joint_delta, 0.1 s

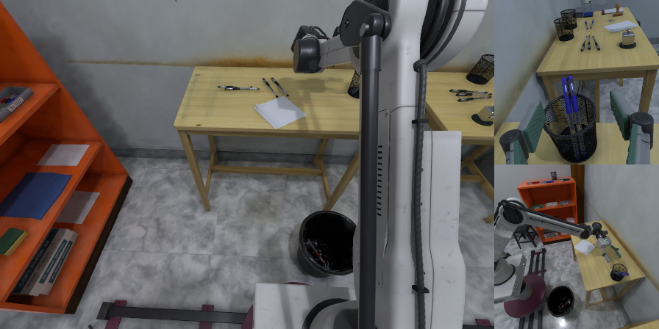R joints -4 50 121 -73 83 -92, 869 -182 912, 18 -94 -29, -98 -19 0, 75. Torso joints 131. Base. Camera 55 204 1300, 61 3 -79, 5 -100 0

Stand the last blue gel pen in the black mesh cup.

R475485485499528508514 B500500500
